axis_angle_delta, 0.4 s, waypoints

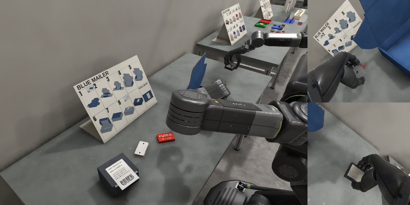R 432 -463 925, 1 0 -100, 100 -9 0, 49, tips 15 14 124, 21 77 125, 4 78 125, -12 78 122, -28 74 109. L 395 136 915, 0 0 -100, -100 -1 0, 36, tips 14 -21 124, 21 -69 125, 4 -74 125, -13 -72 121, -27 -70 109. Base. Camera 80 826 1550, 48 -64 -60, -80 -61 1

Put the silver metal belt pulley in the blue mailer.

right position: 0.0 0.0 0.0; gripper: 3.4; thumb: 0.1 2.1 -0.4; index: 0.0 -1.2 -0.2; middle: 0.0 -0.6 -0.1; ring: 0.1 -0.2 0.0; little: 0.0 0.0 0.0
left position: -1.2 -8.1 -0.5; rotation: -0.09 0.11 -0.99 3.2; gripper: 2.1; thumb: 0.1 -1.8 -0.4; index: 0.0 0.6 -0.1; middle: 0.0 0.7 -0.2; ring: 0.0 0.4 -0.1; little: 0.0 0.0 0.0
base: 0.0 0.0 0.0
